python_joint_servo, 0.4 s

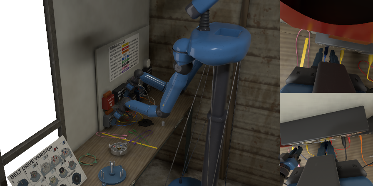R joints -17 19 97 -9 -87 16, 621 -81 208, 49 0 -87, 0 -100 0, 11. L joints -12 14 76 -7 -61 14, 621 122 60, 50 0 -87, 0 -100 0, 26. Torso joints 788. Base. Camera -463 1941 1256, 39 -82 -41, -90 -43 1
right.servo_j([-0.303, 0.324, 1.689, -0.149, -1.519, 0.276])
right.gripper.move(0.011)
left.servo_j([-0.214, 0.246, 1.330, -0.119, -1.070, 0.250])
left.gripper.move(0.026)
torso.move(0.788)
base.move(0.000, 0.000, 0.000)

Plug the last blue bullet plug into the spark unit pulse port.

right.servo_j([-0.299, 0.340, 1.661, -0.149, -1.496, 0.274])
right.gripper.move(0.000)
left.servo_j([-0.213, 0.252, 1.317, -0.117, -1.066, 0.249])
